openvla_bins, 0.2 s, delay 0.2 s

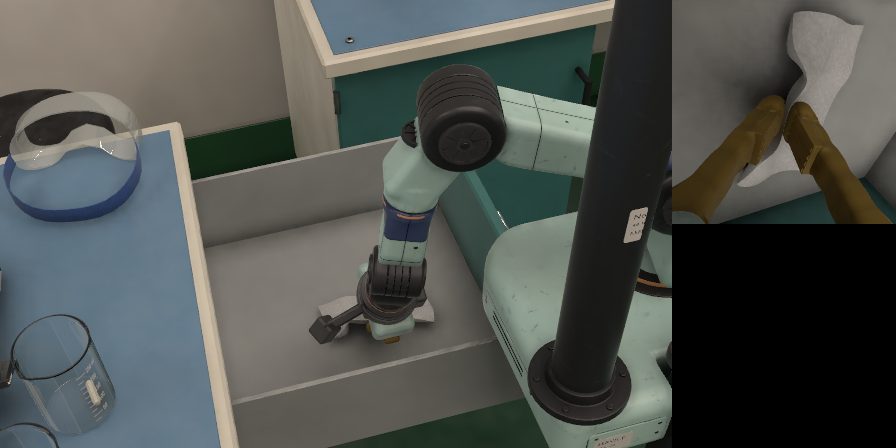R 53 120 1095, -4 32 95, -24 -92 30, 2. Camera 889, -7 -70 -71

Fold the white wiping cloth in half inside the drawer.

127 123 125 120 130 126 15
